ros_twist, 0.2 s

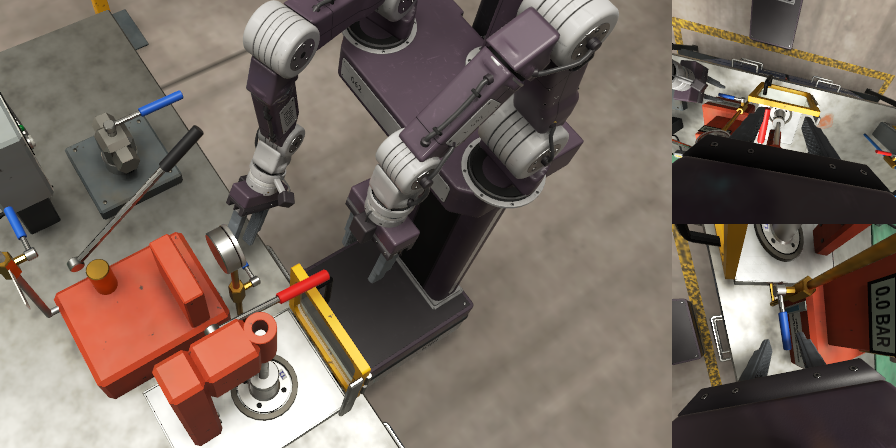R 454 -57 998, 50 19 -85, 85 8 52, 44. L 352 190 1271, 14 0 -99, 0 100 0, 64. Camera 705 507 2280, -30 -34 -89, -83 55 7

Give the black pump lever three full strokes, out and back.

right_twist: {linear: {x: -0.076, y: -0.033, z: 0.158}, angular: {x: -0.33, y: 0.10, z: 0.49}}
right_gripper: {position: 0.064}
left_twist: {linear: {x: 0.000, y: -0.002, z: 0.000}, angular: {x: 0.00, y: 0.00, z: 0.00}}
left_gripper: {position: 0.065}
